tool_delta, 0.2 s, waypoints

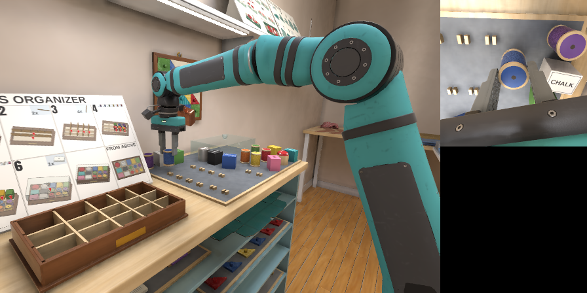R -172 205 788, 1 100 0, -92 0 39, 38. Camera 1136, 1 22 97, 100 -4 0

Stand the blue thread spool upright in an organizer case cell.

R522478465500500506495
